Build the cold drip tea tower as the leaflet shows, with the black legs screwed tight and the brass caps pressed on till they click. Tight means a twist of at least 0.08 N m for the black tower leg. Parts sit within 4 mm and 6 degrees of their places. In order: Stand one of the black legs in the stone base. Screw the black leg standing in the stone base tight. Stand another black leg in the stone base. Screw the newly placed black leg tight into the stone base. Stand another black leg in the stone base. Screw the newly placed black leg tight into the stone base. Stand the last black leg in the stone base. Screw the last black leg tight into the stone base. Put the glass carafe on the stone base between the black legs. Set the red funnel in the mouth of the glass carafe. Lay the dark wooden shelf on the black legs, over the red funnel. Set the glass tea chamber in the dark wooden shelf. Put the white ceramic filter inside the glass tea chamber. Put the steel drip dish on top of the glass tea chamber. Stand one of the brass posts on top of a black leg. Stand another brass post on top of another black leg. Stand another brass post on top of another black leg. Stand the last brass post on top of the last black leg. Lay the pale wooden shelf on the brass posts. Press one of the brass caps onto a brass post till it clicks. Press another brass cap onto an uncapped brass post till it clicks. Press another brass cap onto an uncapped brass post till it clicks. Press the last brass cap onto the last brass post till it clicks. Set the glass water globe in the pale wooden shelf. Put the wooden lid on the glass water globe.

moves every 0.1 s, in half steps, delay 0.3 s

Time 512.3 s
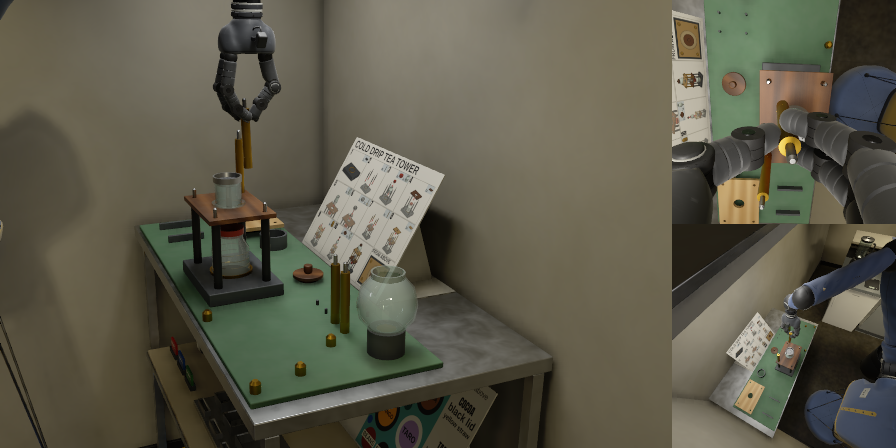C518 R454564624498600498409497460001t500486676i515506677m485515678e412460526

R425500555e507500530
R430502550e507502528
R442516540e516510523
R458532529e523518518
R477542516501500504500i500499499m500484493e526524511
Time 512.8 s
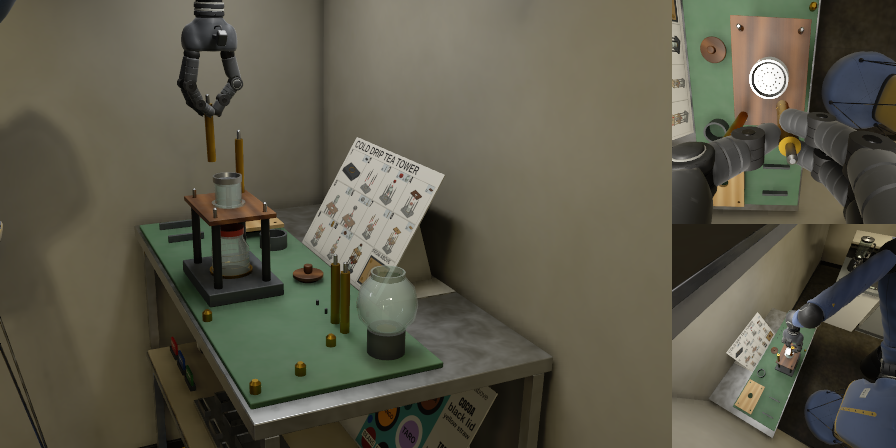C518 R434564639497600498408497460001t500486676i515506677m485515678e412458534

R491542506
R498538502
R496530501
R496518501
R496512501
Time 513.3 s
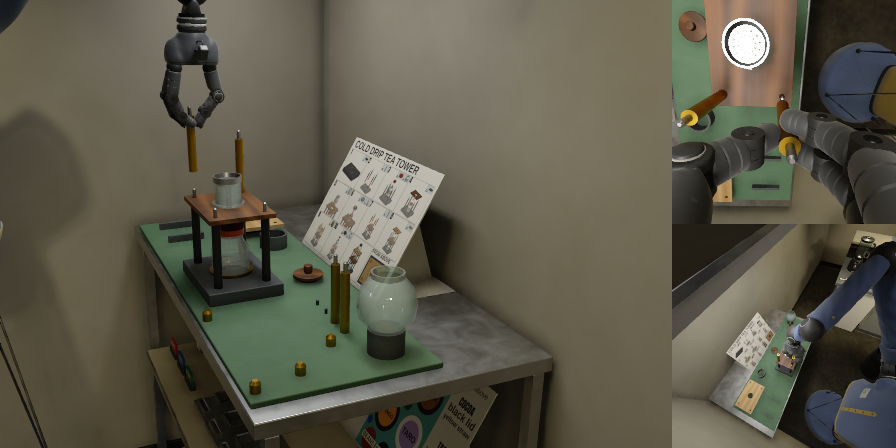C518 R426574644495600499409495460001t500486676i515506676m485515678e417463538

hold
hold
hold
R500498502
R500500502i500500501
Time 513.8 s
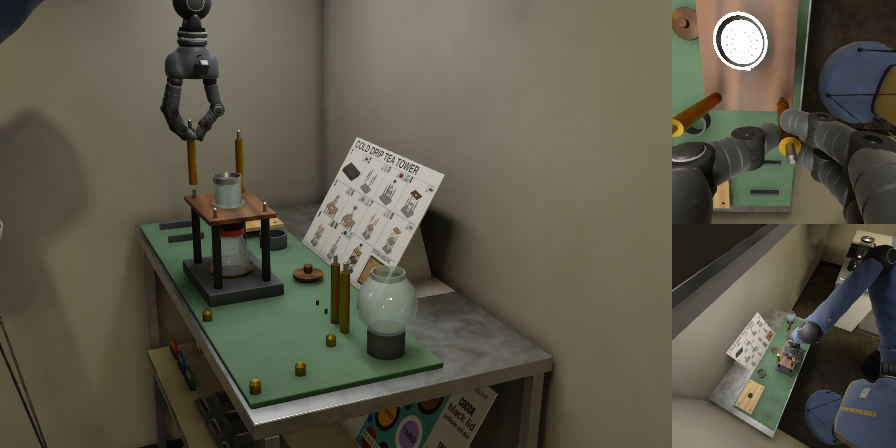C518 R426579644495600499409495460001t500486676i515506676m485515678e419465538

R500502502
R500502502
hold
hold
hold
R496498497
